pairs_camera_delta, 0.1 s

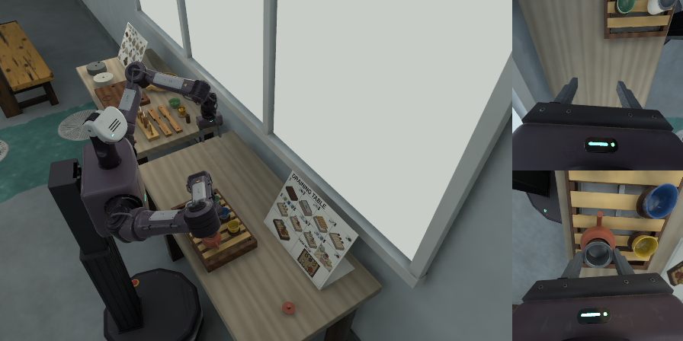R -193 246 1626, 1 73 68, 77 -45 46, 56. L -209 -157 1807, 1 73 69, -91 29 -30, 74. Base. Camera 1440, -1 -73 -69

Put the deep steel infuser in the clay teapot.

R: position x=+1 y=+4 z=+3 rotation rx=+0.1 ry=+0.0 rz=+0.0 grip=-6 | L: position x=+0 y=+0 z=+0 | base forward=+0 left=+0 turn_left=+0.0
